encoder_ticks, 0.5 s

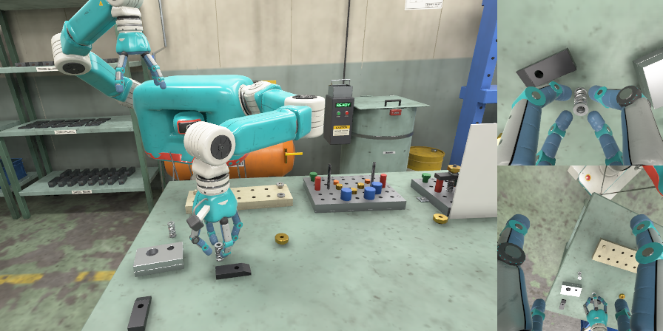R joints 121 21 -53 73 113 -115 -1, 353 40 322, 0 0 -100, 0 100 0, 126, tips 0 -73 123, 72 0 123, 0 72 123, -72 0 123. L joints 79 59 -67 71 -89 91 -10, 570 355 34, 0 0 -100, 78 -63 0, 30, tips 0 22 123, 21 0 123, 0 -21 124, -21 0 123. Torso joints 359. Base. Camera 1004 600 395, -87 -35 -36, -36 93 -4
3426,2282,1447,2878,3330,742,2036,126,0,-73,123,72,0,123,0,72,123,-72,0,123,2943,2716,1291,2858,1030,3083,1929,30,0,22,123,21,0,123,0,-21,124,-21,0,123,359,0,0,2048

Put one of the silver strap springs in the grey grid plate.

3426,2282,1447,2878,3330,742,2036,126,0,-73,123,72,0,123,0,72,123,-72,0,123,2943,2716,1291,2857,1030,3083,1928,18,0,17,123,16,0,123,0,-15,124,-17,0,124,359,0,0,2048
